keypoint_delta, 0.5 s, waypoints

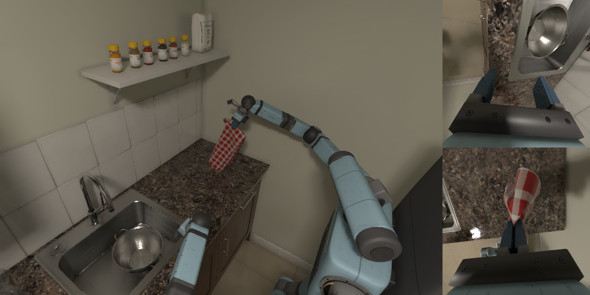R 113 632 1216, -33 92 20, 52 0 85, 3. L -96 831 588, -34 91 24, -78 -42 47, 70. Camera 1921, 3 54 84, 100 -6 0

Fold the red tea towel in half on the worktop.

R469496465511506484496500499 L506478501520498527539488557
